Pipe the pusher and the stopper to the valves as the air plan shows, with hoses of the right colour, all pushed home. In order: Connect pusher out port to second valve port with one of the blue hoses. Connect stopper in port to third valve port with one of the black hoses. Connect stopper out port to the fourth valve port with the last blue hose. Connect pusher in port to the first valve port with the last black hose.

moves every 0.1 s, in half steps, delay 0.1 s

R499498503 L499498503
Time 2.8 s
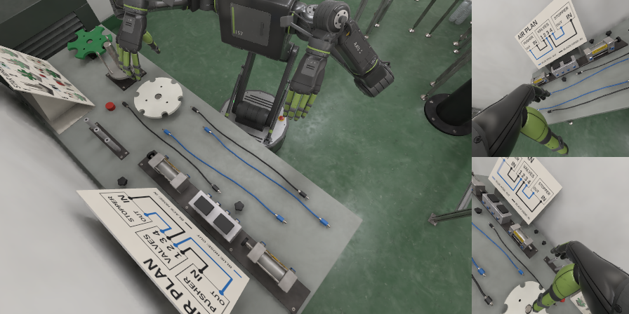C567 R427640390500600500459500409096t515488623i521606624m504606625r487607622l472604602e397638459 L539648361500600500542500591096t515512623i521394624m504394625r487393622l472396602e604653383

Lm500502500
Li498500500m500519499r500511501l500502501
Li496500500m500544485r500542494l502524507
Li495500500m501556462r502564467l506554496
Lm502542456r503552448l507562468
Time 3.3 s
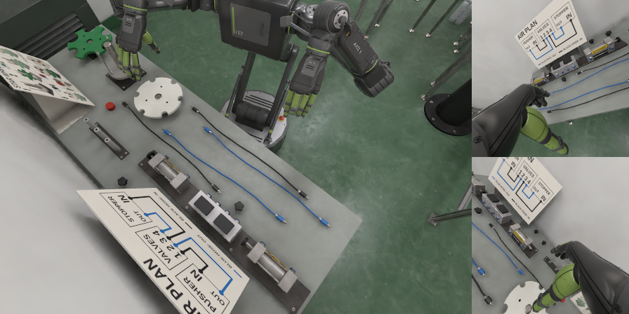C567 R427640390500600500458500409096t515488623i521606624m504606625r487607622l472604602e397638459 L539648361500600500542500591086t515512623i518395624m504427618r487421620l473410608e604653383

Li498500500m502519468r502525456l504538454
Lm501504487l502512462
Lm501501494r500500495l500500484
Lm500500495r500499495l501500495
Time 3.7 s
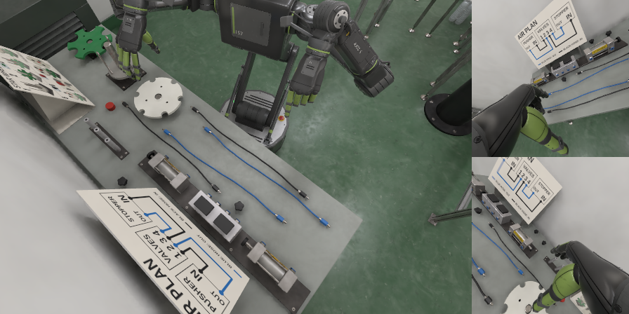C567 R427640390500600500458500409096t515488623i521606624m504606625r487607622l472604602e397638459 L539648361500600500542500591072t515512623i516395624m506456578r490461570l479461562e604653383

Rm500498500
Ri498500500m500481499r500489501l500498501
Ri496500500m500456485r500458494l502476507 Ll500500499
Ri495500500m502444462r502436467l506446496
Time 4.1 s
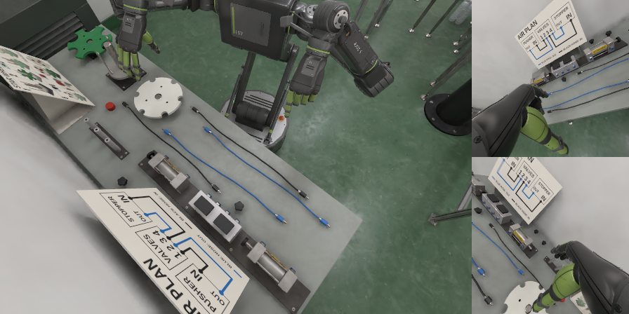C567 R427640390500600500458500409096t515488623i520606624m504595625r487600622l472603603e397638459 L539648361500600500542500591072t515512623i516395624m506457574r490460567l479461560e604653383

Rm502458456r503448447l507438468
Ri498500500m502482468r502475456l504462454
Rm501496486l502488462
Rm500499494l500500484
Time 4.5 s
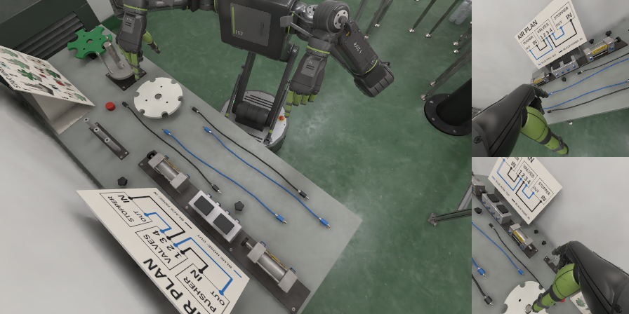C567 R427640390500600500458500409071t515488623i516604624m506544580r490539572l478538570e397638459 L539648361500600500542500591072t515512623i516395624m506457574r490460566l479461560e604653383

Rm500500496r500501495l501500495
Rm500500497 B500503499
B501509496
Rl500500499 B503518491
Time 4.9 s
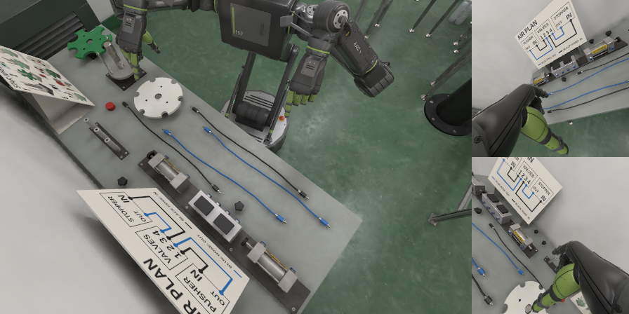C567 R427640390500600500458500409072t515488623i516605624m506544575r490540567l479539560e398638458 L539648361500600500542500591072t515512623i516395624m506457574r490460566l479461560e605653382

B504528487
B505537484
L510500498 B507543480
B508549477
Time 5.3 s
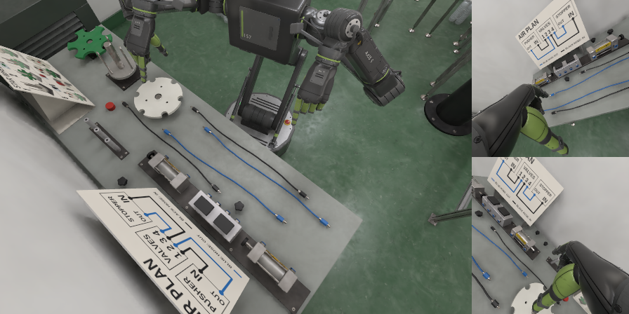C567 R434640387500600500454500411072t515488623i516605624m506544575r490540566l479539560e406638456 L545648353500600500546500589072t515512623i516395624m506457574r490460566l479461560e610653374

B508554475
B509558473
B510560472
B510561472
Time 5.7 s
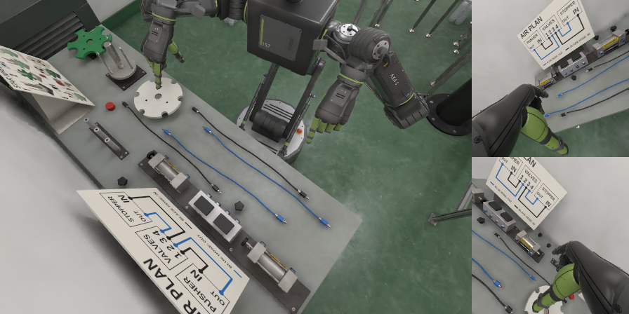C567 R447640380500600500447500415072t515488623i516605624m506544575r490540566l479539560e424638452 L555648337500600500553500585072t515512623i516395624m506457574r490460566l479461560e621653353

B509561472
B509559473
B509555475
B508551477
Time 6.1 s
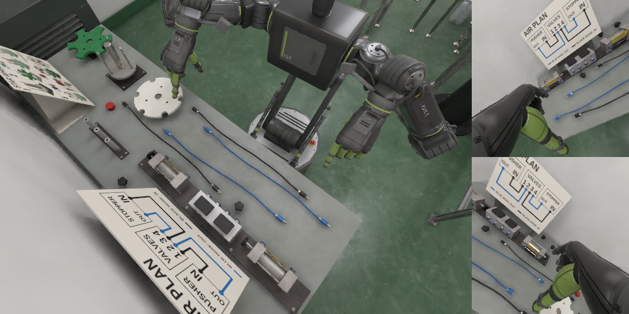C567 R462640370500600500440500420072t515488623i516605624m506544575r490540566l479539560e444638445 L565648318500600500560500580072t515512623i516395624m506457574r490460566l479461560e632653329

B507545479
B505537482
B504529486
B503521491
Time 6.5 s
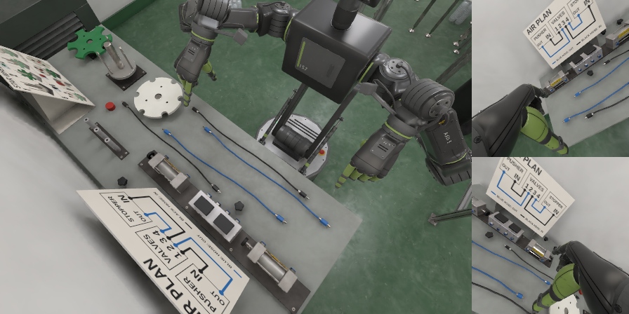C567 R470640363500600500436500424072t515488623i516605624m506544575r490540566l479539560e459638438 L571648305500600501564500576072t515512623i516395624m506457574r490460566l479461560e638652311

B502512495
hold
hold
R500498504
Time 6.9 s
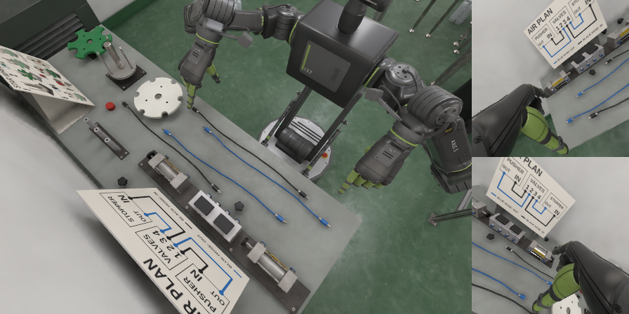C567 R472640362500600500435500424072t515488623i516605624m506544575r490540566l479539560e463638436 L572648303500600500566500576072t515512623i516395624m506457574r490460566l479461560e640652305

hold
hold
hold
hold
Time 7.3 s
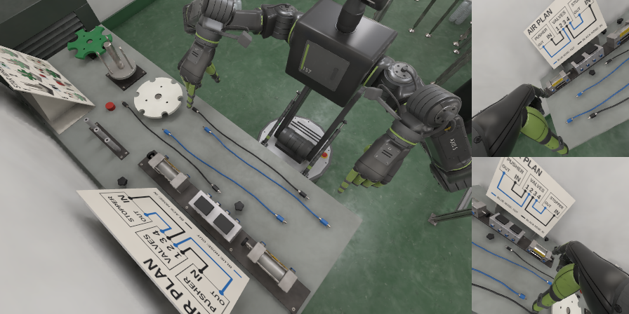C567 R472640362500600500435500424072t515488623i516605624m506544575r490540566l479539560e463638436 L572648302500600500565500576072t515512623i516395624m506457574r490460566l479461560e640653305

hold
hold
R501498502
R505500498498500496500
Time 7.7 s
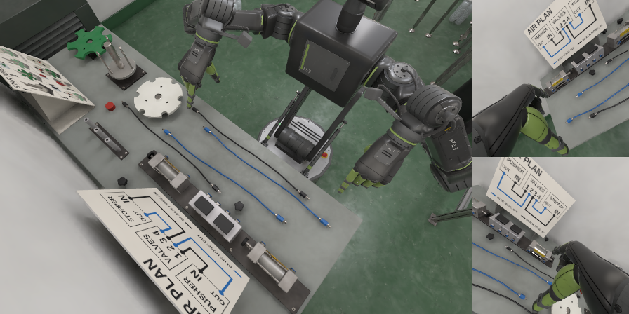C567 R472640362500600500435500424072t515488623i516605624m506544575r490540566l479539560e463638436 L572648302500600500565500576072t515512623i516395624m506457574r490460566l479461560e640653305

R511504491494500492500
R516506486492500486500e498504505
R522508481490500483500e499498507
R529510476488500477500e498504505
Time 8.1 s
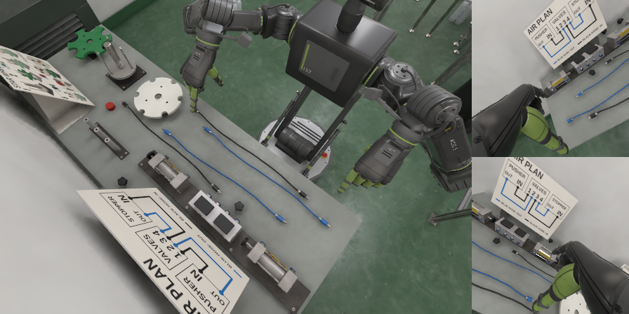C567 R475641359508600496435502424072t515488623i516605624m506544575r490540566l479539560e463638436 L572648302500600500565500576072t515512623i516395624m506457574r490460566l479461560e640653305

R536510473484500470500e496510506
R542510470483502462500e496510506
R547506468482504455500e496510506
R552502466482506449500e496512506
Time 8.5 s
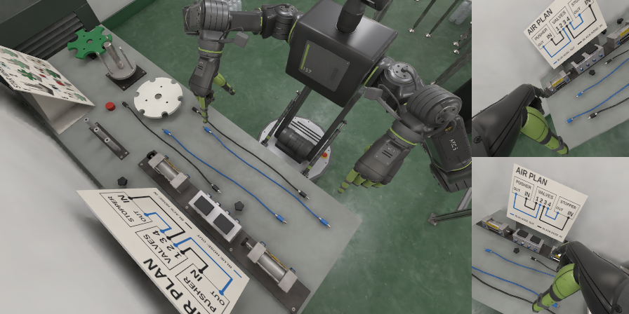C567 R485643351532593484435510424072t515488623i516605624m506544575r490540566l479539560e462639437 L572648302500600500566500576072t515512623i516395624m506457574r490460566l479461560e640653305

R557496466483508442500e496510511
R558490468483510433500e496510511
R556480468486514425500e495516509
R550472469489518417500e495516509
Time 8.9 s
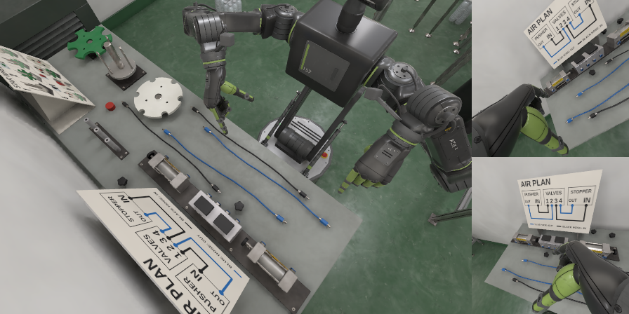C567 R500640342573561468440534427072t515488623i516605624m506544575r490540566l479539560e461643439 L572648303500600500566500576072t515512623i516395624m506457574r490460566l479461560e640653305

R539462469493520411500e495516513
R526454471496522403500e496516511
R509446472498526398500e496518511
R487440471503528394500e496518511
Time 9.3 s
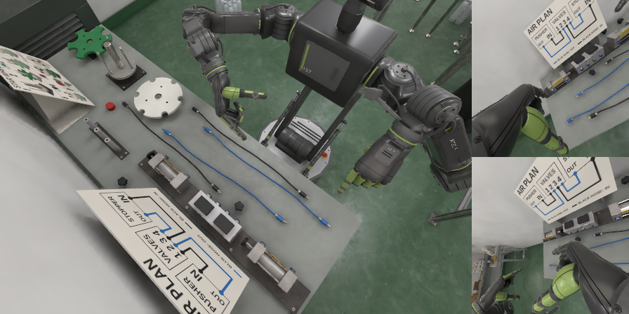C567 R507630334589507455461563433072t515488623i516605624m506544575r490540566l479539560e461645441 L572648302500600500565500576072t515512623i516395624m506457574r490460566l479461560e640653305

R463442471505528388500e496520511
R437446471505528384500e497516512
R414456475505528384500e497518512
R392472478504530382500e497520512
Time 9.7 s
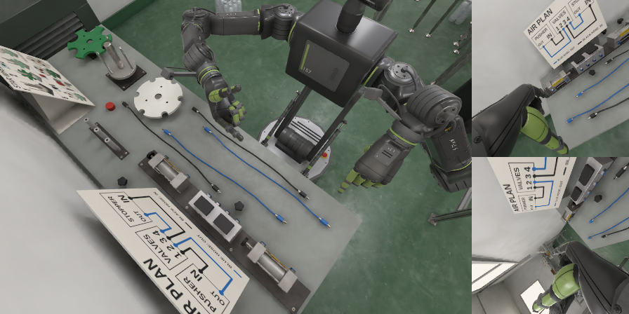C567 R492614326545438435518577439072t515488623i516605624m506544575r490540566l479539560e460649444 L572648302500600500565500576072t515512623i516395624m506457574r490460566l479461560e640653305

R374492484506532381500e497522512
R360514491504534382500
R355534499500536384500
R357562509501538385500
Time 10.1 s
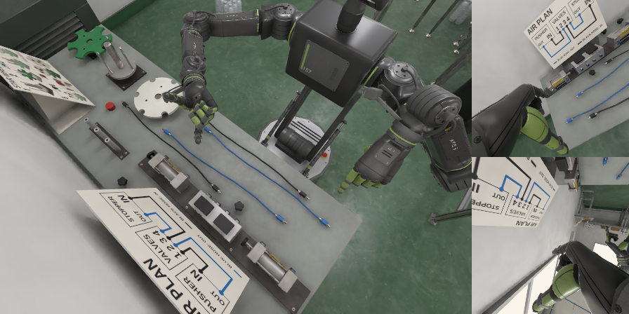C567 R459617323464435433558541430072t515488623i516605624m506544575r490540566l479539560e459653447 L572648302500600500566500576072t515512623i516395624m506457574r490460566l479461560e640653305

R363584522499540391500
R372602533499542395500
R388616544497544401500
R407624553498548407500e500516509
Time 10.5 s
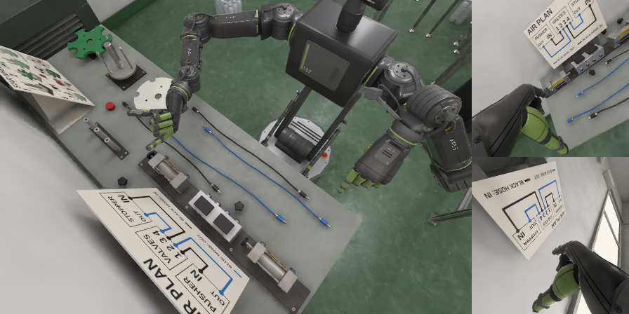C567 R428641331412488454547494412072t515488623i516605624m506544575r490540566l479539560e459658449 L572648303500600500566500576072t515512623i516395624m506457574r490460566l479461560e640653305

R424626560498550413500e500506509
R443622567498550422500e500506504
R461620570499550430500e501512506
R477612572503548437500e501512506
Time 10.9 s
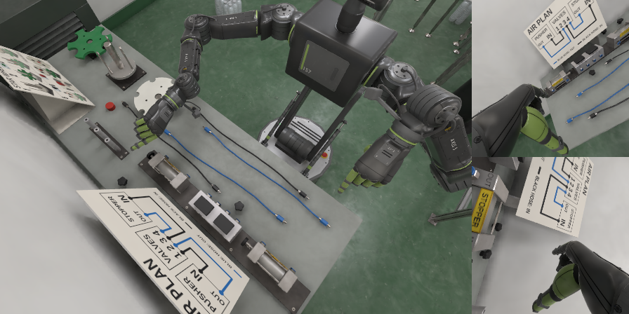C567 R415668344409538485506476403072t515488623i516605624m506544575r490540566l479539560e459659451 L572648303500600500566500576072t515512623i516395624m506457574r490460566l479461560e640653305

R488602571504546446500e500506504
R497590567505544452500e501510506
R504574564504540459500e501510502
R510564557504536465500e500502500
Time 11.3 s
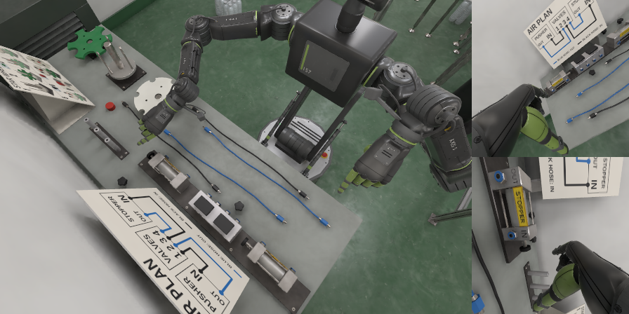C567 R414692361431571514465484408072t515488623i516605624m506544575r490540566l479539560e459662453 L572648303500600500566500576072t515512623i516395624m506457574r490460566l479461560e640653305

R513552549506532473500
R513540543505526478500
R512528532505520482500
R509520525504514489500
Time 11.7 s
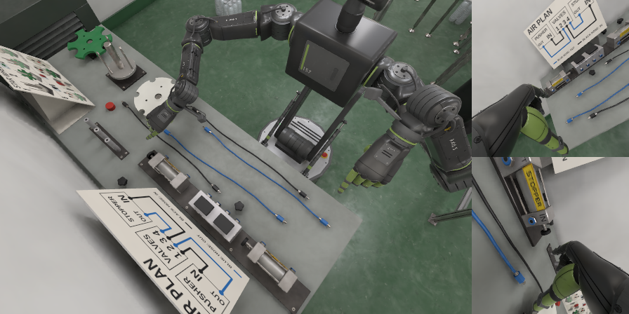C567 R417704372452582530443496418072t515488623i516605624m506544575r490540566l479539560e459663454 L572648303500600500565500576072t515512623i516395624m506457574r490460566l479461560e640653305

R507510515502508495500
R503502507501504497500
hold
hold
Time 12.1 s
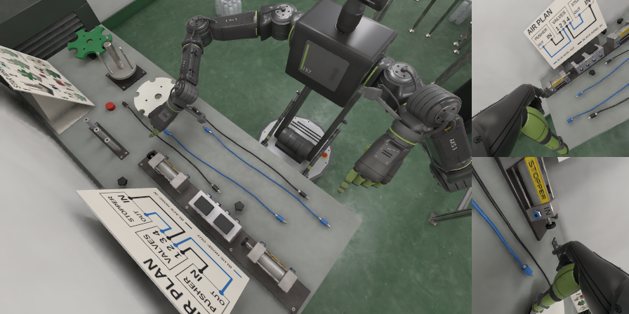C567 R418706374457584534438500421072t515488623i516605624m506544575r490540566l479539560e459664454 L572648303500600500566500576072t515512623i516395624m506457574r490460566l479461560e640653305

hold
hold
hold
R503494501
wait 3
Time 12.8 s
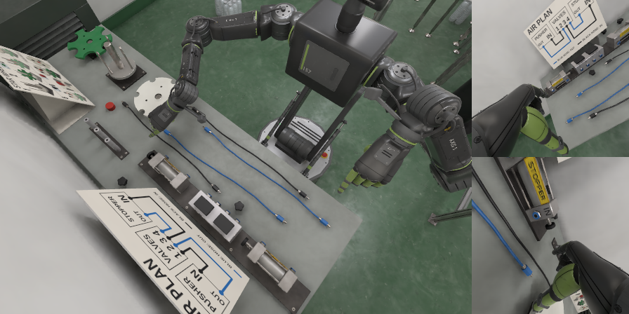C567 R419706374457584534439500421072t515488623i516605624m506544575r490540566l479539560e459664454 L572648303500600500566500576072t515512623i516395624m506457574r490460566l479461560e640653305

L490516498496500495500t500491501i500509501e503496501
L478536490491500491500t500488501i500511501e503496501
L465554485488500488500t500487501i500513501e498492501
L455570483486500484500t500490497i499513491e493488499
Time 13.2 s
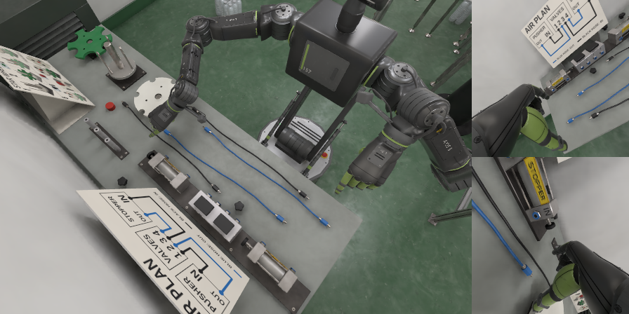C567 R419706374457584534439500421072t515488623i516605624m506544575r490540566l479539560e459664454 L569652301504600497565500576060t515505624i516403625m506457574r490460566l479461560e640652305

R501498502 L452578480483500481500t500489491i500514486e479486496
L449580479483500481500t501487483i501512483e464498492
L449582479483498481500t500490485i501510490e445516490
L449582479483498481500t500489490i501510496e439524490
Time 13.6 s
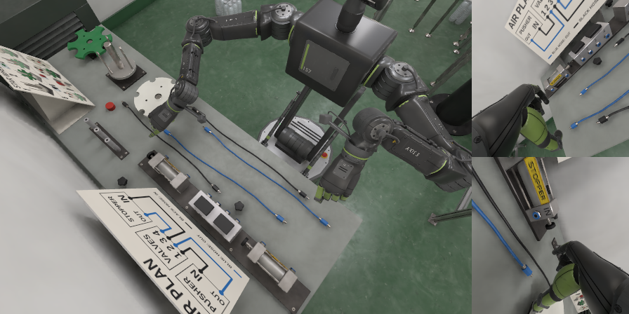C567 R419706374457584534439500421072t515488623i516605624m506544575r490540566l479539560e459664454 L559669296518597486565499576036t516489616i516421612m506457574r490460566l479461560e636650305

L449584479483500481500t501489496i501507499e438526493
L449584479484500483500t501492499i501505500
L451582478485500485500t501498500i501503500
L453582477486500489500i500502500
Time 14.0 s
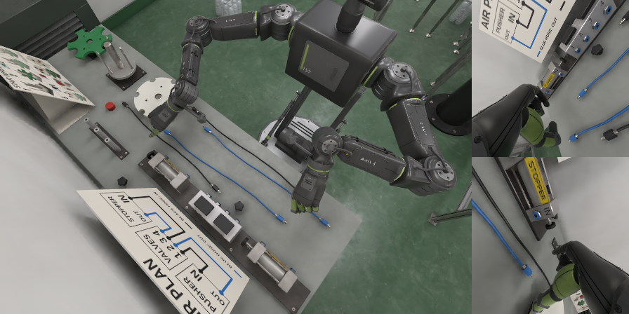C567 R418706374457584534439500421072t515488623i516605624m506544575r490540566l479539560e459664454 L546690290533591473564499576017t517476606i517431608m506457574r490460566l479461560e619658303

L453580479489500490500t500501500
L459576481491500491500t500499500
L467558486492500493500t500497499i501504499m500500499r500500499l500500499
L478538490494500496500t500497500i500501500m500500501l501500500
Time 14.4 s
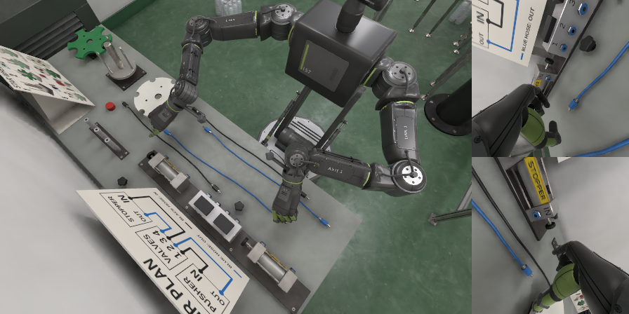C567 R418706374457584534439500421072t515488623i516605624m506544575r490540566l479539560e459664454 L538706286540586467564499577017t517477606i517432608m506457574r490460566l479461560e610664304

L490518493t500497499i500503499m500500499
Lt500499500i499498500m500500501l500500501
L503498501
Li500498501
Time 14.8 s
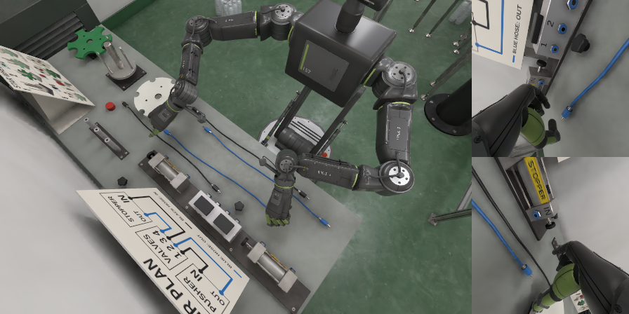C567 R418706374457584534439500421072t515488623i516605624m506544575r490540566l479539560e459664454 L535711284542584465564500577013t517473606i517434607m506457574r490460566l479461560e606666305

hold
hold
L503496501
hold
L504496500
